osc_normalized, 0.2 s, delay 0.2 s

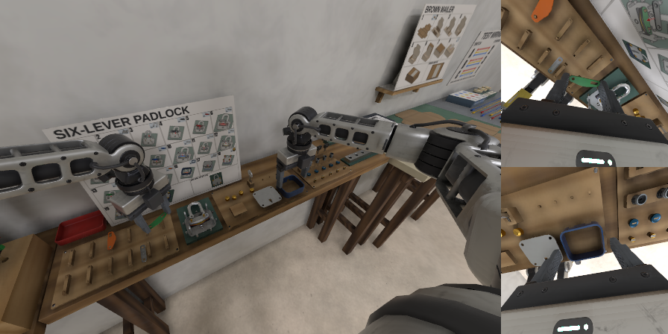R 475 -356 54, 0 0 -100, 6 -100 0, 91. L 485 63 70, 0 0 -100, 59 -81 0, 55. Base. Camera 117 -36 487, 70 -32 -64, -42 -91 0

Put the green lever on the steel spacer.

[0.000, 0.000, 0.000, 0.000, 0.000, 0.000, -0.66, -0.024, -0.201, -0.007, 0.007, 0.008, -0.322, 0.08, 0.000, 0.000, 0.000]
